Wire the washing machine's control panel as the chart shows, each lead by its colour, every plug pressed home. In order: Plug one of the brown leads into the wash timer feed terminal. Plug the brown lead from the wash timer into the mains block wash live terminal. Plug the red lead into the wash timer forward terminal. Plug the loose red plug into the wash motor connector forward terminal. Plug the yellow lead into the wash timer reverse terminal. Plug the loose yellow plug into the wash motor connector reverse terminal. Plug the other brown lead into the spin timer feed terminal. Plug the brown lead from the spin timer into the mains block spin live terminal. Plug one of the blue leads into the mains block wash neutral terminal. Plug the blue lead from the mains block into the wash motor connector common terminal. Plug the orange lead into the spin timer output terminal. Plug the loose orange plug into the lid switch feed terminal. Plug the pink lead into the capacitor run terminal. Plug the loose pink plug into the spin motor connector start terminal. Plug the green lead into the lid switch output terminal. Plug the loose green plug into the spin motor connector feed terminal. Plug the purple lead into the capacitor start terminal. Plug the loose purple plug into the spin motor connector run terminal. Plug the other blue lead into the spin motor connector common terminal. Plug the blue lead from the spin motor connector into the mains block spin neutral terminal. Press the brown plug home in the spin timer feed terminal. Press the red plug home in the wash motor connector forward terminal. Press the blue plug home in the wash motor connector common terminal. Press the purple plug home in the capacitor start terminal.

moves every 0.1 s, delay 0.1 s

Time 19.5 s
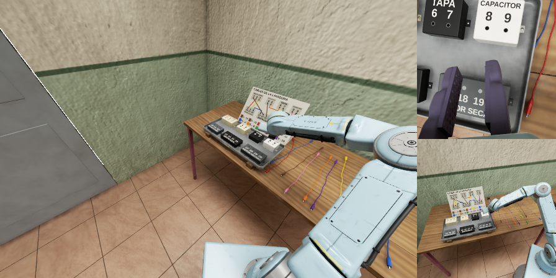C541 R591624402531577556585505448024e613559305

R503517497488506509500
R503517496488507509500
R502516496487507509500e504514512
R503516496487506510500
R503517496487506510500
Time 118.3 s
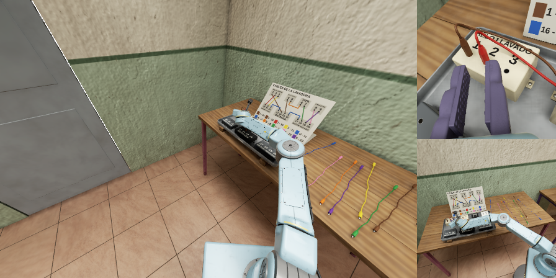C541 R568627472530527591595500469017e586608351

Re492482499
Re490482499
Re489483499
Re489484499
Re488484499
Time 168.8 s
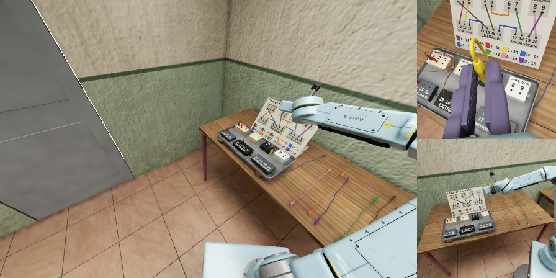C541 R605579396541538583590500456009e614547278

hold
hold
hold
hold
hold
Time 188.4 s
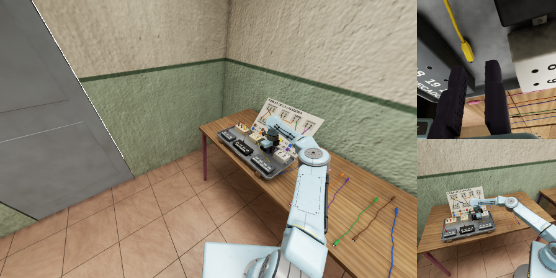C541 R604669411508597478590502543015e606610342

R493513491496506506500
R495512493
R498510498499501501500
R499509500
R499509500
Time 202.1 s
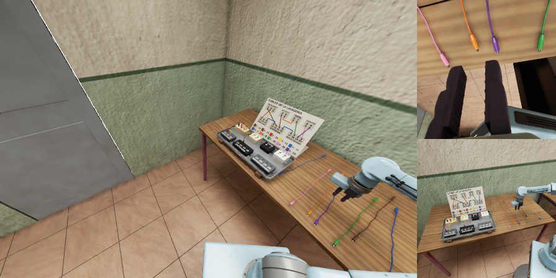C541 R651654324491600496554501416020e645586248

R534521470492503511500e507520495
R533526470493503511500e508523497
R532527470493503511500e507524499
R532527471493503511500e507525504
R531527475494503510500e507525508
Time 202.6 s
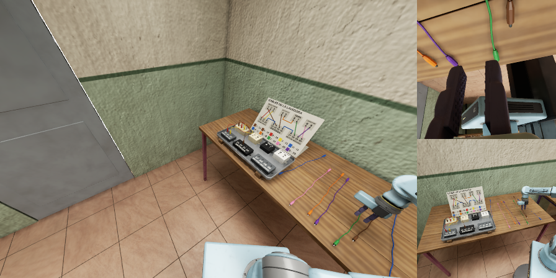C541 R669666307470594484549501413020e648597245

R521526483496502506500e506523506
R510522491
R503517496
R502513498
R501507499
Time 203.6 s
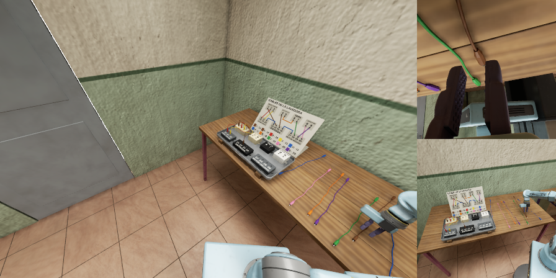C541 R675680300463591480547500412020e651609246

R482510494
R485511495
R490510496500501500500
R495509499
R498509499
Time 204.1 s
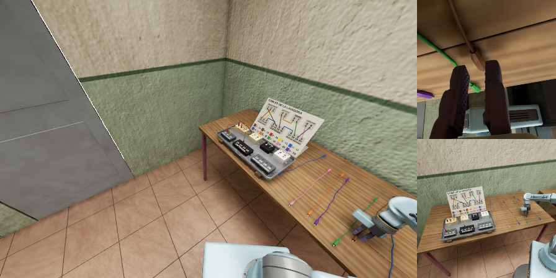C541 R668686297463591480546500411017e651611240

R500507500
R500504500
hold
R500501500
hold
hold
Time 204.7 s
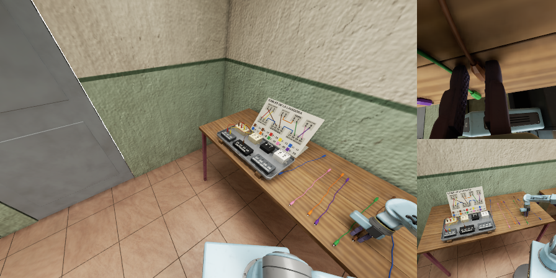C541 R668688297463591481546500411017e651613240

R499500501
R498500502500500500483
hold
hold
hold
hold
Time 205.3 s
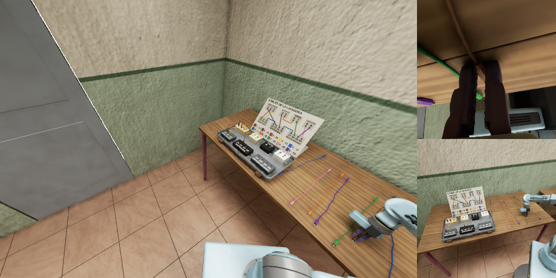C541 R667688298463591481546500411009e651613240

hold
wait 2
R500494500
R501488501e499494500
R502481502e499490501
R503476503e498485501
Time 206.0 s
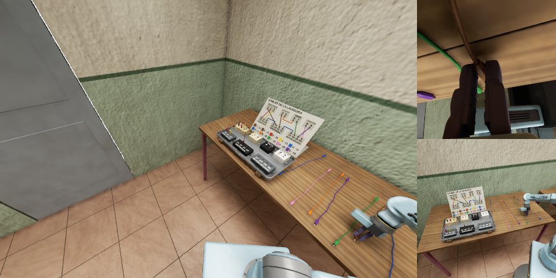C541 R668684298463591481546500411009e651611240

R507473504503498496500
R511473505506497491500
R514471505508497487500
R515470506509497486500e493486484
R515470507509496486500e493490483
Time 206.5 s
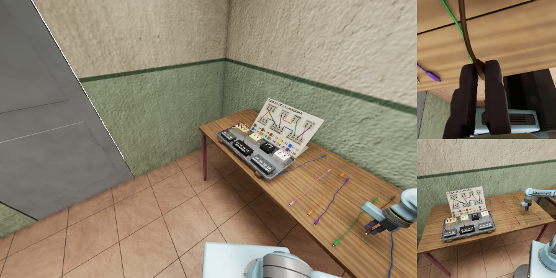C541 R673670301477597488550501413009e648602237

R515470507509496486500e493490484
R515469507510496486500e493490485
R515468508510496486500e493492486
R515468508509496485500e494493487
R514468508509496485500e494495487
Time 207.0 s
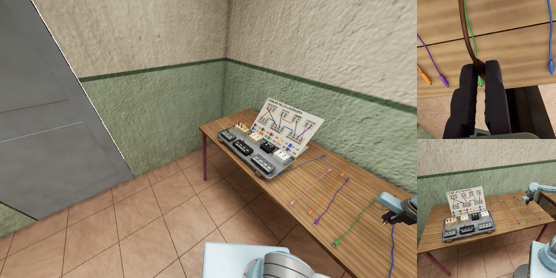C541 R681652305503600505557502418009e645596229

R515468507509496486500e495497487
R514468507510496486500e495499488
R513467507510496486500e495500487
R510466506510495487500e496503487
R511464506511494488500e497505487
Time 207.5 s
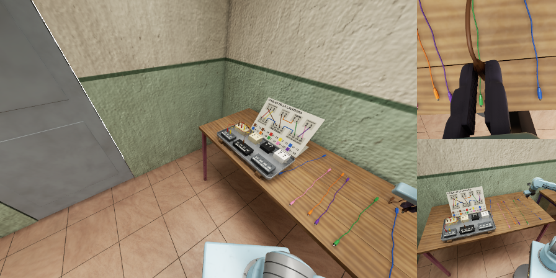C541 R689634309528593524563500422009e642595223

R510464506511493489500e498508489
R509464507511493489500e499509491
R508463508512492489500e499510493
R507462507512492489500e500510494
R506462506511493489500e501511495
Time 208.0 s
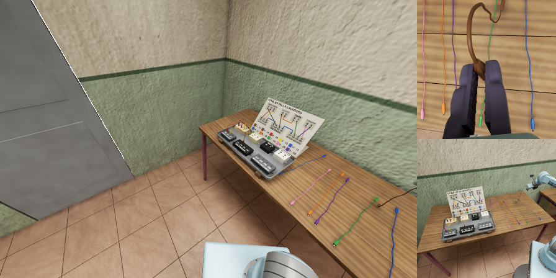C541 R693614312541578547574502432009e641598217

R506462505511493489500e502511497
R505463504511492489500e502512498
R500466502510493491500e501510497
R495470500509494494500
R492473499508493495500
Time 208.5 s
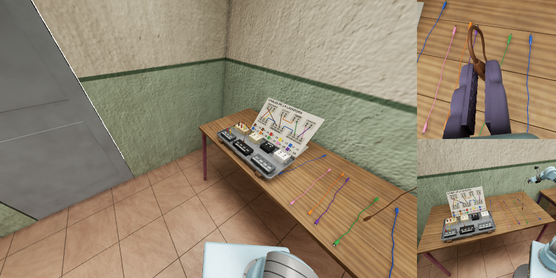C541 R695594314546558567582500443009e641603216

R492474499508493495500
R492474499508494495500e501508499
R492475499508494496500
R494480500506495497500
R496485501504496497500
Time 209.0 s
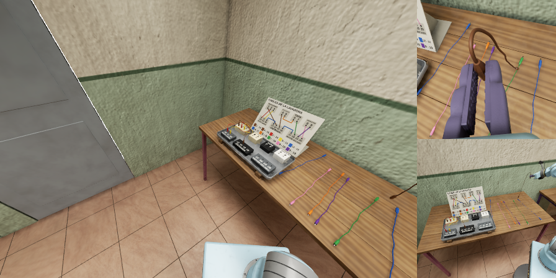C541 R691579313542544580588501453009e641606214

R496492503
R495497505
R494500506501500500500
R493501507
R493501507
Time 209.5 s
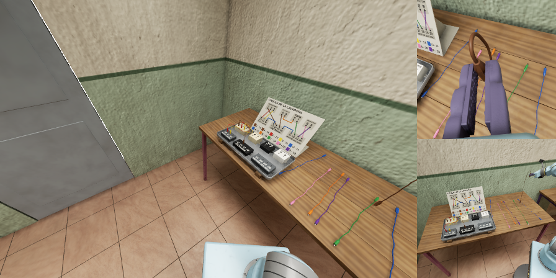C541 R688577316541540582590500456009e642606214

R491500509
R488500512e502497505
R486500514e502496506
R483500516e501493505
R480500518e501491506
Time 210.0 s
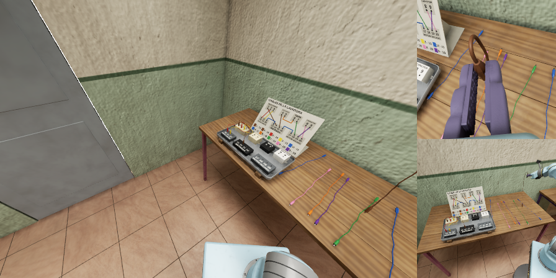C541 R682577322541540582590500455009e642604216

R477500522e501489509
R474501525e501487512
R471501528e502485514
R469501530e502483517
R467501532e501481521
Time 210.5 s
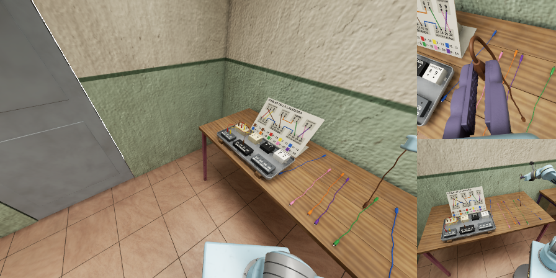C541 R668578335541540582589500455009e643598222

R463501535e501479525
R463500535e500477527
R464500533e499477528
R464501533e498478530
R463501534e496478533
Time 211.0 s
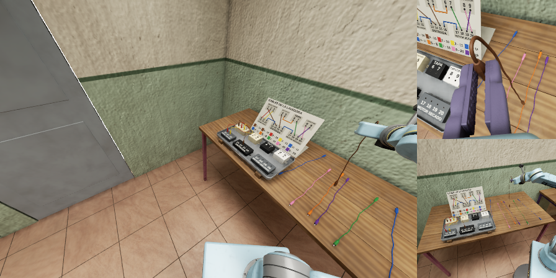C541 R648578353541540582590500455009e643587235

R463501534e495478535
R464500533e493478536
R466500532e492479536
R469500529e491482534
R472499527e490485532
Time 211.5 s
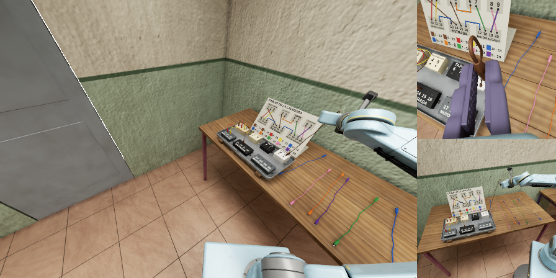C541 R629578371541540582590500455009e640575254

R474500525e490487530
R476501523e491489527
R479501519e491490524
R482501516e492493521
R484500515
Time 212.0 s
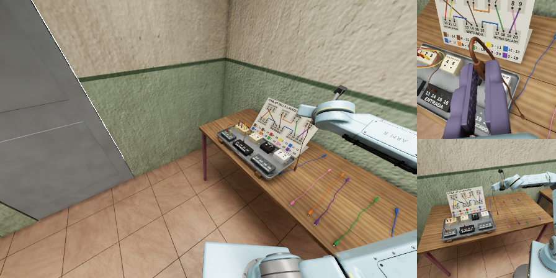C541 R616579384541541582590500455009e634568270

R487501512
R490501509
R491500508
R492500508
R494500506
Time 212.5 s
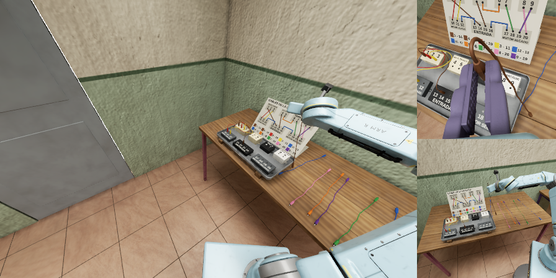C541 R609579390541540582590500456009e631565277

R496500504
R497500502
hold
R500500500
hold
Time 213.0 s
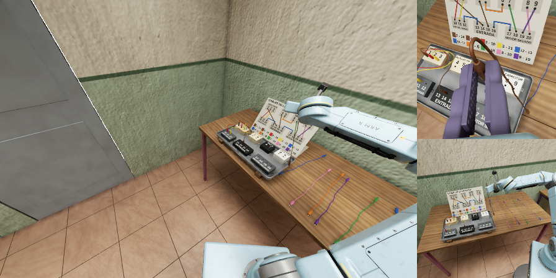C541 R608579391541540582590500456009e629564280

hold
hold
hold
hold
hold
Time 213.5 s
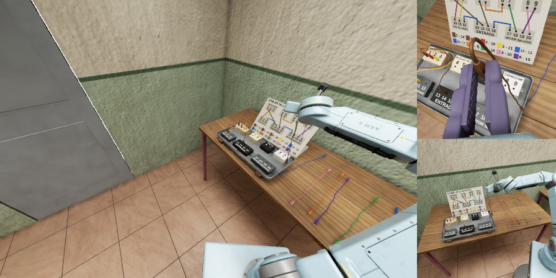C541 R608579391541540582590500456009e629564280

hold
hold
hold
hold
hold
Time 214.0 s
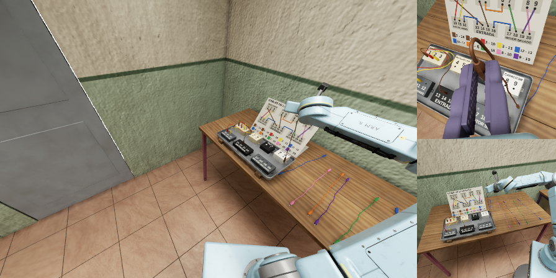C541 R608579391541540582590500456009e629564280

hold
hold
hold
hold
hold
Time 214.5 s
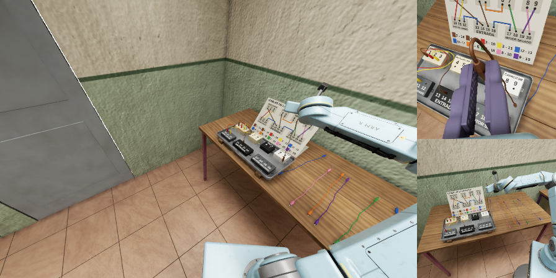C541 R608579391541540582590500456009e629564280

hold
hold
hold
hold
hold
